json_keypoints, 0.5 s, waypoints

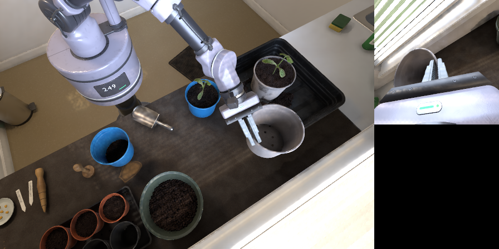R 700 321 1114, 76 8 -64, -16 -94 -31, 10. Camera 780 52 1712, -36 17 -92, 50 86 -4
{"arm": {"points": [608.6, 311.0, 1191.3, 702.2, 335.2, 1118.7, 697.3, 307.1, 1109.3]}}

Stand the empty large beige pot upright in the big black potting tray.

{"arm": {"points": [588.1, 435.1, 1198.5, 676.4, 465.6, 1122.5, 675.5, 446.4, 1116.4]}}
